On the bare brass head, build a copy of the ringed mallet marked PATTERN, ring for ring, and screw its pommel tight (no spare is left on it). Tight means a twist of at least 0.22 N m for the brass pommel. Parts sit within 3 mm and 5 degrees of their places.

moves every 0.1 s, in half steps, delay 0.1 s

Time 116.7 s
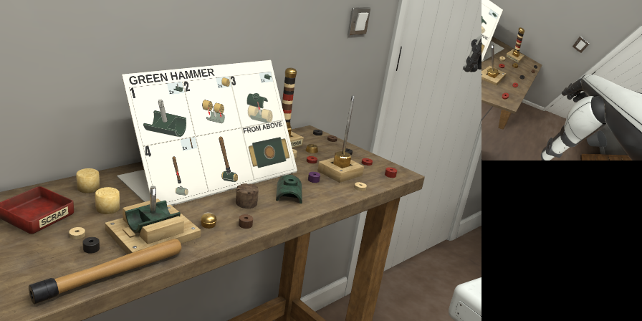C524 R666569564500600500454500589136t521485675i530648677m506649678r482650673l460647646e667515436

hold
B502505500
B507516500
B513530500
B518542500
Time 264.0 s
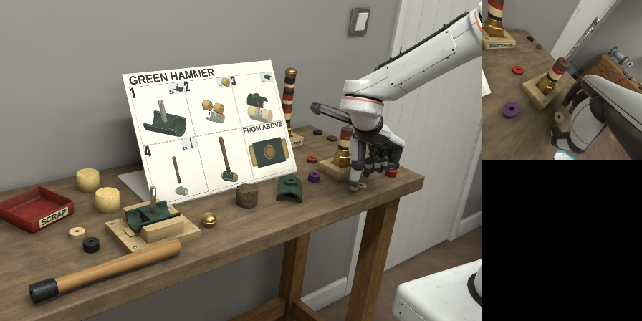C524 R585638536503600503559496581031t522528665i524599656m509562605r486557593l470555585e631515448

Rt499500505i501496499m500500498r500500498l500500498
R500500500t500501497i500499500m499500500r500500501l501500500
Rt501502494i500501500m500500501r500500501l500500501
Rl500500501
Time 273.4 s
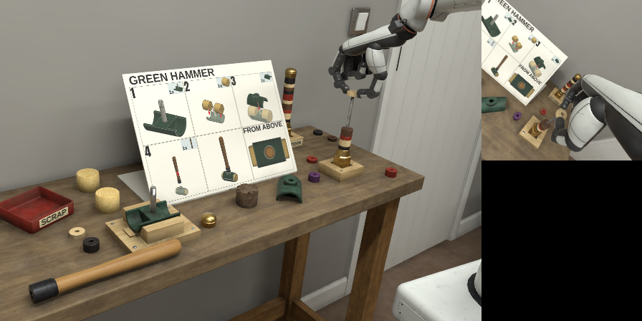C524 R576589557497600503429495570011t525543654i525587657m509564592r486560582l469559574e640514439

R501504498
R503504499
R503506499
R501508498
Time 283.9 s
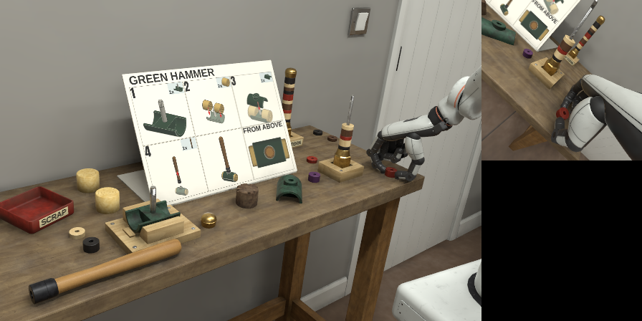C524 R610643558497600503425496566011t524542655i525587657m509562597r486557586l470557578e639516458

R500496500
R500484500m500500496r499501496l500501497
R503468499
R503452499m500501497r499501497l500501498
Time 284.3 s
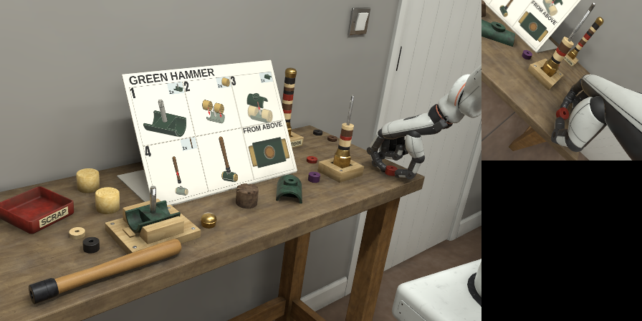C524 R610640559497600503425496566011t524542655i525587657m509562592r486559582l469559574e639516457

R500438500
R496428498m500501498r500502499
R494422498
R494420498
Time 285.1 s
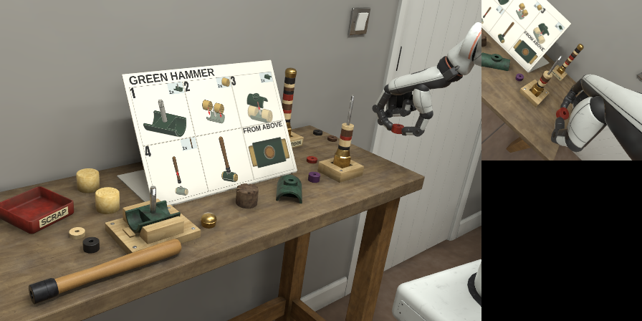C524 R608609558497600504425495566012t524542655i525587657m509564589r486560580l469559573e639514441

R474422500
R468428499
R460434498
R447444497
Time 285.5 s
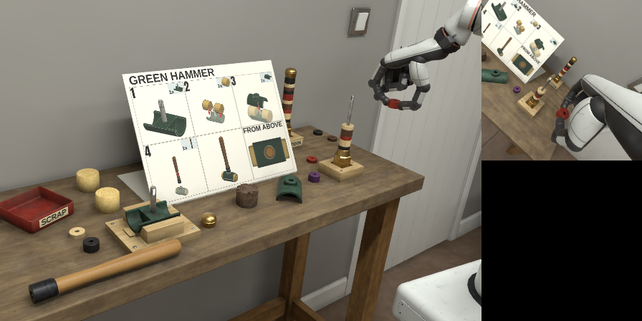C524 R602593558497600503425496566012t524542655i525587657m509564589r486560580l469559573e639514437

R438460497
R428480495
R424496496
R432502497
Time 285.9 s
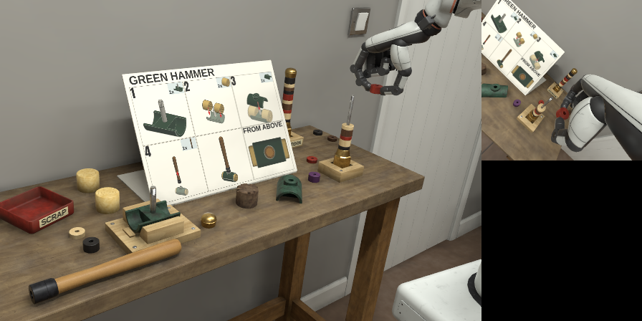C524 R587586557498600503425497566012t524542655i525587657m509564589r486560580l469559573e640514437

R447502497
R466502498
R478502499
R490500498
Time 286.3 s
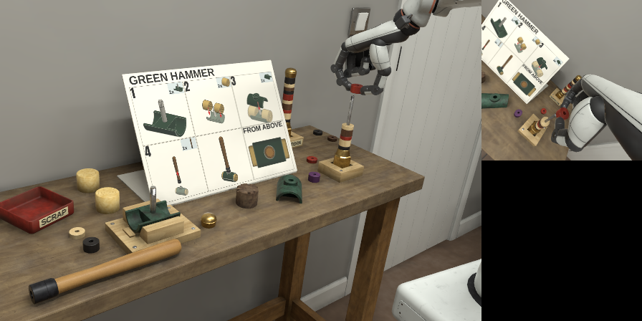C524 R577587557498600503425497566012t524542655i525587657m509564589r486560580l469559573e640514440

hold
hold
hold
R502504501
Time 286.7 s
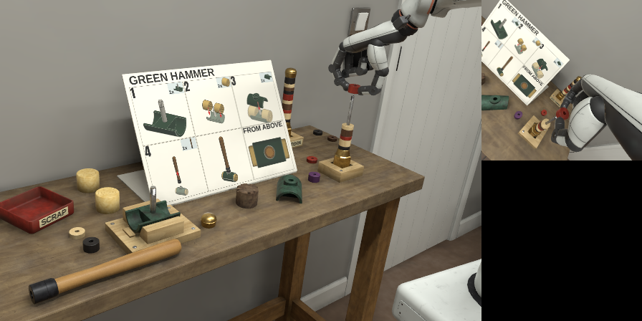C524 R576587557497600503425496566012t524542655i525587657m509564589r486560580l469559573e640514440

R501510498
R501510498
R501506498
R503504499
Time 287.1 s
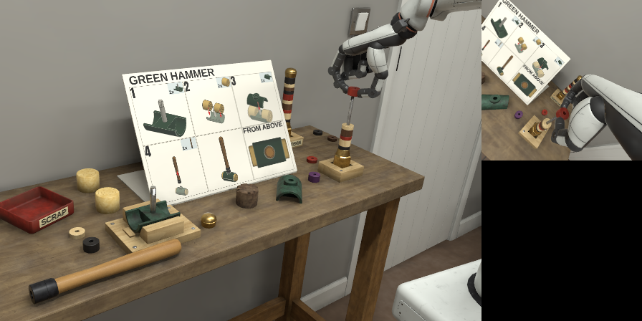C524 R576589557497600503425496566012t524542655i525587657m509564589r486560580l469559573e639514440

R503504499
R500502500
R500504500
R502506501
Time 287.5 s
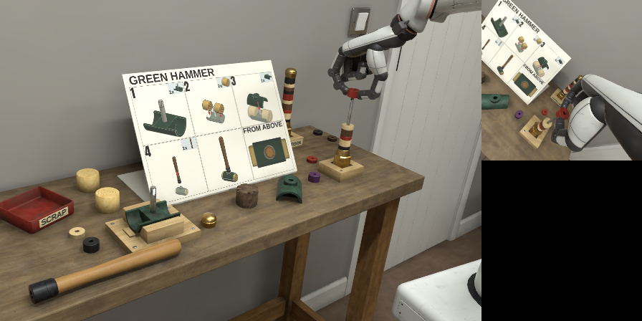C524 R575590557497600503425496566012t524542655i525587657m509564589r486560580l469559573e639514440

R503510499
R503510499
R503510499
R503510499
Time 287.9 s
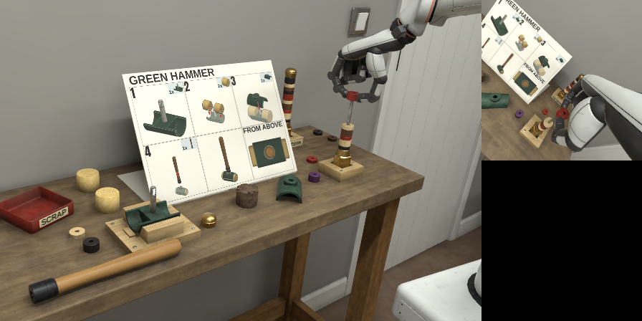C524 R576592557497600503425496565012t524542655i525587657m509564589r486560580l469559573e639514440

R501510498
R500510500
R500508500
hold
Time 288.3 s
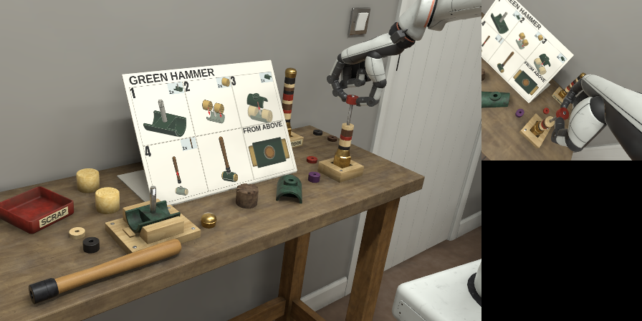C524 R576594557497600503425496566012t524542655i525587657m509564589r486560580l469559573e639514441

R503500499
R503500499
hold
R500502500
R502508501493500506500
R502518501486498512500
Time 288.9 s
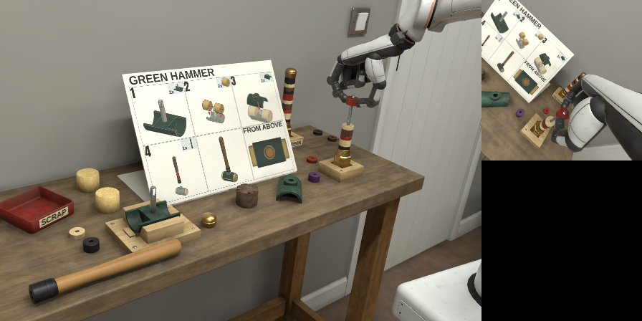C524 R576595557497600503425496566012t524542655i525587657m509564589r486560580l469559573e639514441

R504522502485498515500
R502522501486500513500
R502522501490502509500t501506498
R502522501494500504500
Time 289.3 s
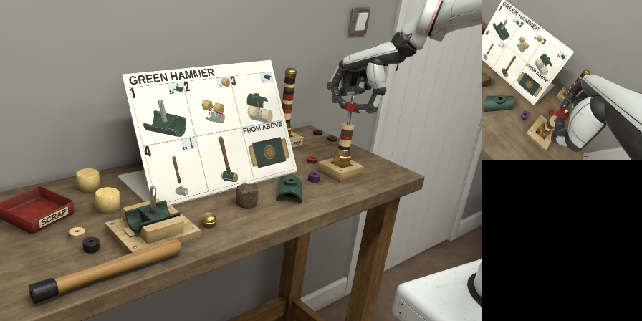C524 R575599556488599493424496565012t524542655i525587657m509564589r486560580l469559573e638515446

R503522499497500503500
R503522499
R501522498
R500522500
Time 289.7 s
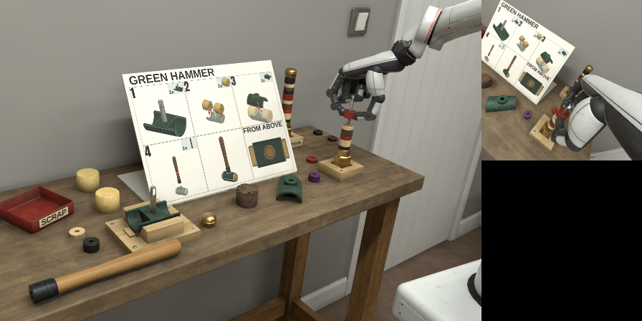C524 R575604556486598489425496566012t525542655i525587657m509564589r486560580l469559573e637515449

R500516500
R503508499
R503504499
hold
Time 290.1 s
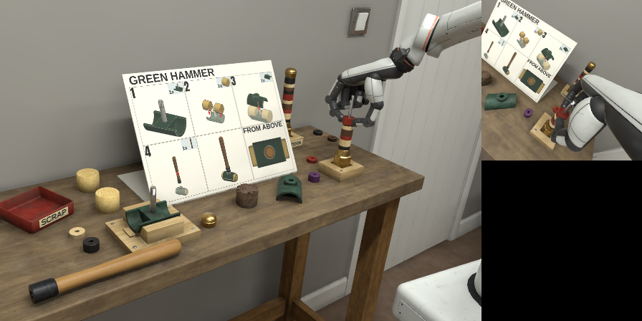C524 R575608556486598489425496566011t525542655i525586657m509564589r486560580l469559573e637515450

hold
hold
Rt500503499i500497499
Rt500500499i500499500
Rt500499500i500501500
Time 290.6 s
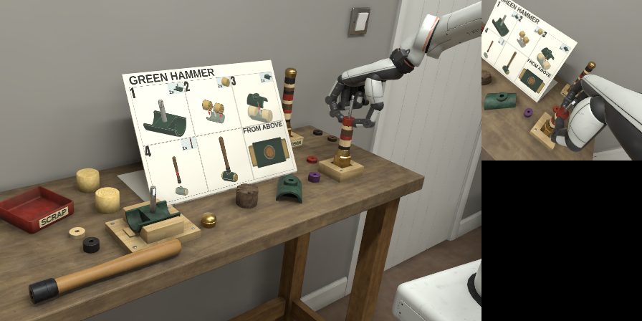C524 R575608556486598490425496566012t525542655i525587657m509564589r486560580l469559573e637515450

Rt500498500i500502500
Rt500498500i500502499
Rt500497500i500503500
Rt499493501i499509500m500499506r500499502l501498503
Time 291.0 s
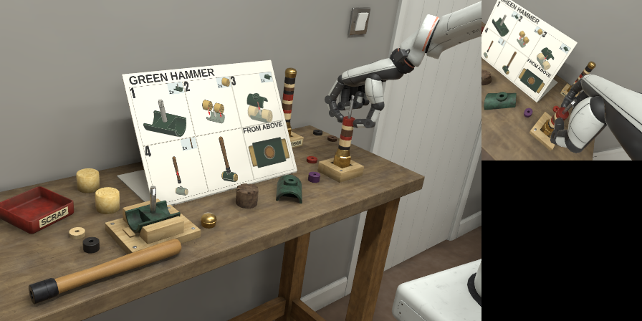C524 R575608556486598490425496566015t525539655i525589656m509564589r486560580l469559573e637515450

Rt499496500i499508500m500499508r500497509l501497505
Rm499501510l501497508
Rm499500509r500499504
Rt500501500m500499507r500500503l500499505
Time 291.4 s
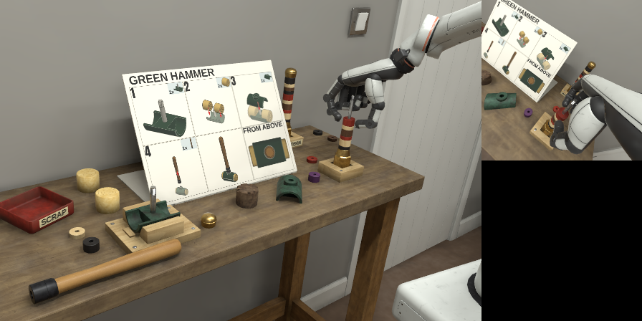C524 R575608556486598490425496566024t524535655i524597657m509563599r486557588l470556580e637515450

Rm500499505r500500503
Rr500500503l500500503
Rr500500503
hold
Rr500500502
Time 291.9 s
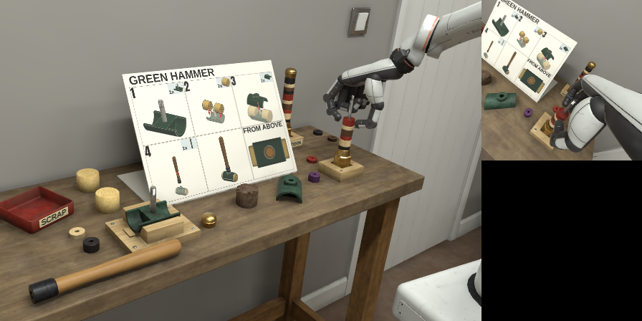C524 R575608556486598490425496566023t524536655i524598657m509562605r486557593l469555584e637515450

hold
R506498502
R514498513
R526496526i500499500
R537498540
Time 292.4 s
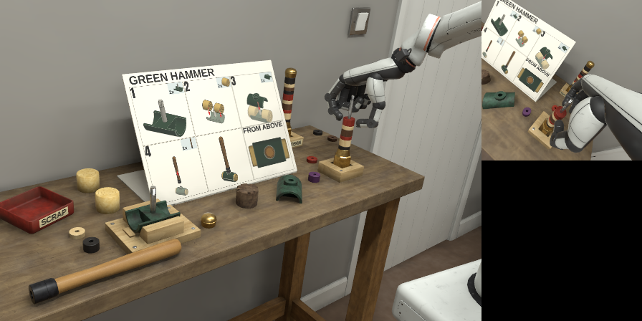C524 R577608558486598490425496566023t524536655i524598657m509562605r486557594l469555585e637515451

R536500553501502498500
R528504566503508497500
R517506572504516495500
R507512575505522493500
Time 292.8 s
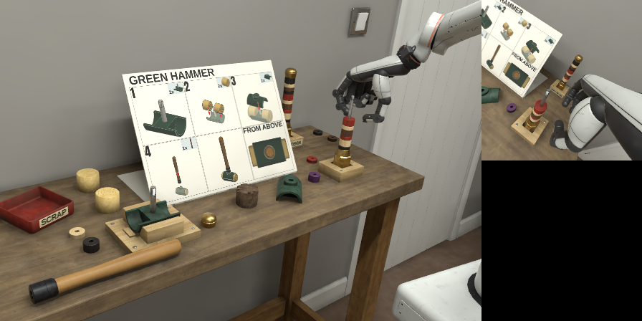C524 R584608571487599491427496569022t524536655i524597657m509562605r486557594l469555585e636516459

R498514571508526492500
R493516571509530493500
R490514570509530493500
R487516571509530493500
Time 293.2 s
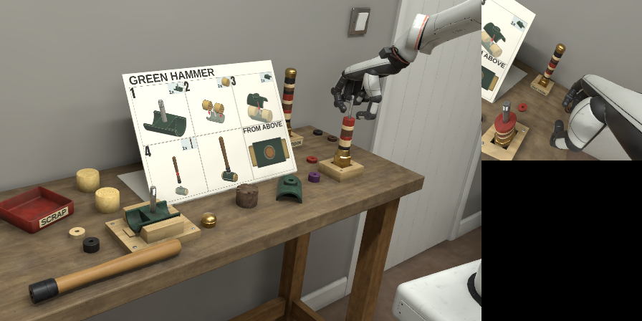C524 R584612587490599496442498582022t524536655i524597657m509562605r486557594l469555585e634519468

R484520572509528493500
R483522571509526493500
R481524570507524494500
R481526570506522496500
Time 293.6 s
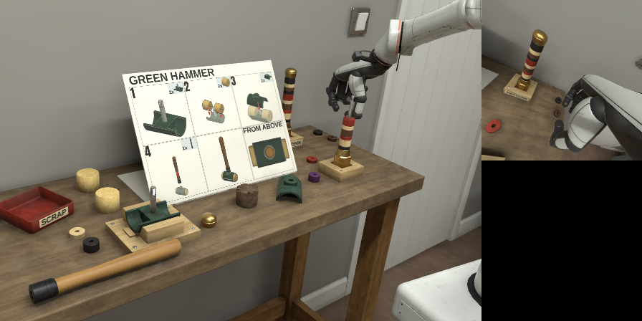C524 R581617604495600501460497592022t524536655i524597657m509562605r486557594l469555585e629523478

R481530570506520496500
R478534567504520495500
R478540562504522495500
R477548560506522496500
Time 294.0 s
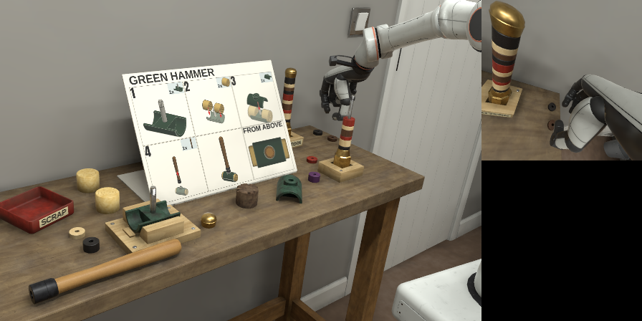C524 R577625619498600502475498597022t524536655i524597657m509562605r486557594l469555585e623531491

R478548547505520498500
R480544531504516500500
R484536517504512500500
R488524508504508500500
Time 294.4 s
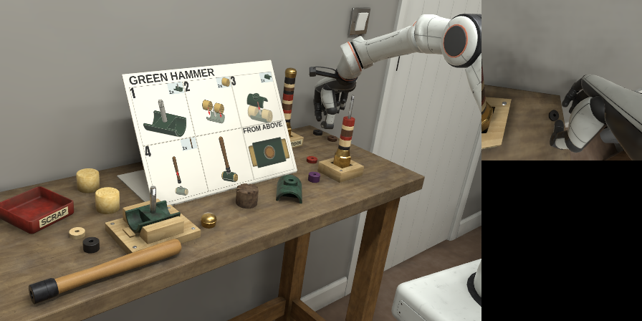C524 R573635628500600503488497599022t524536655i524597657m509562605r486557594l469555585e617541501

R495514502
R498506499502502501500
hold
hold
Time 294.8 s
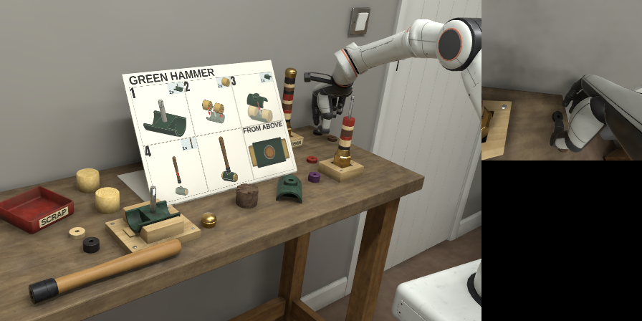C524 R571638629500600504491496600022t524536655i524597657m509562605r486557594l469555585e616543502

hold
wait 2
R501502498501500498500
R501506498
R501510498
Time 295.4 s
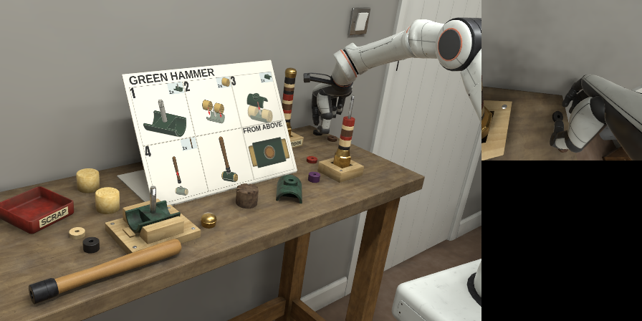C524 R571639629501600505491495599022t524536655i524597657m509562605r486557594l469555585e615543502

R500510500
R500508500
R501506498
R503506499
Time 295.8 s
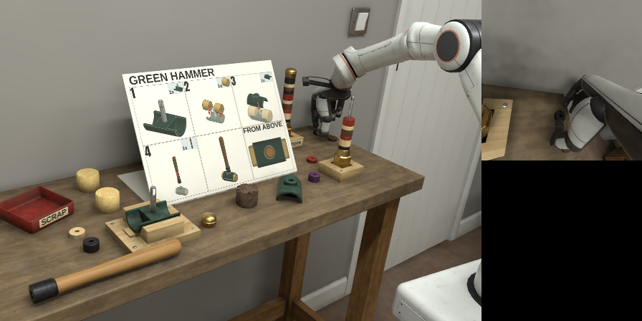C524 R571641629501600505491496599022t524536655i524597657m509562605r486557594l469555585e615544503

R503506499
R501504498
R501504498
hold
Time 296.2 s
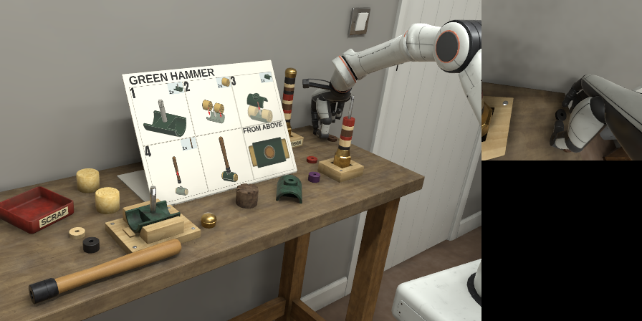C524 R571643629501600505491495599022t524536655i524597657m509562605r486557594l469555585e615544503

R501502498
R501504498
R501498498t500501500
hold
hold
Rt499501500
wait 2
Rt500502500i500497500
Rt501504500i501495500
Rt501504500i501495500
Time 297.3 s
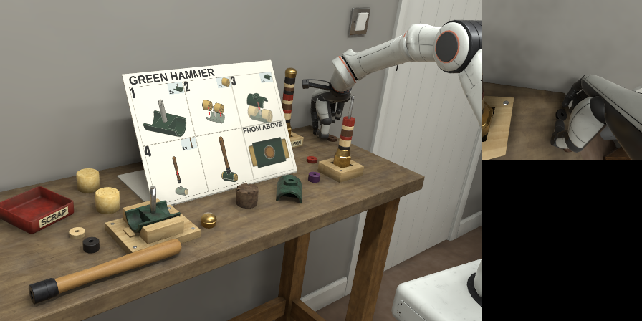C524 R571643629501600505491496599019t523538654i524595657m509562605r486557594l469555585e615544503

Rt501503500i501495500
Ri500495500
Rt500502500i500495500
Rt500498500i500499499
